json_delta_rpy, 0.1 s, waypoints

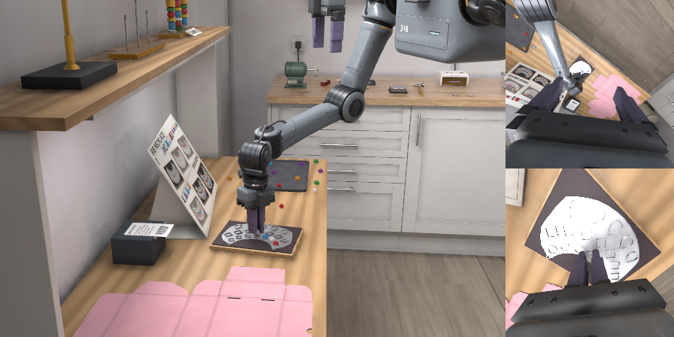R 487 -107 47, 0 0 -100, -95 -30 0, 13. L 316 -56 539, 0 0 -100, 0 100 0, 94. Base. Camera 917 1258 709, -28 -90 -32, -95 30 -1

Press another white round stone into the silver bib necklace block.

{"right": {"position": {"x": 0.0, "y": 0.0, "z": -6.0}, "rotation": {"roll": 0.0, "pitch": -0.1, "yaw": 0.0}, "grip": 0.00}, "left": {"position": {"x": 0.0, "y": 0.0, "z": -0.7}}, "base": {"forward": 0.1, "left": 0.2, "turn_left": 0.0}}
